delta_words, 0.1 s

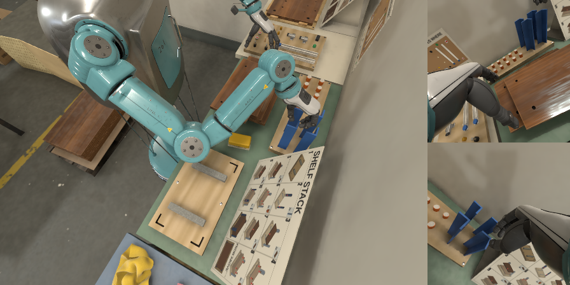R 223 585 364, -1 100 -1, 90 0 -43, 17, tips 15 31 124, 21 63 125, 4 63 125. L 153 646 762, -11 97 -22, -90 0 44, 96, tips 15 12 123, 21 -106 124, 4 -106 125. Base. Camera 808, -6 89 45, 100 6 0

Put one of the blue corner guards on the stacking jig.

R right 17 down 4 away 7 tipaway 0 open 1t500500500m500500500 L right 1 down 1 away 2 tipaway 0t500501500i500501500m500500500
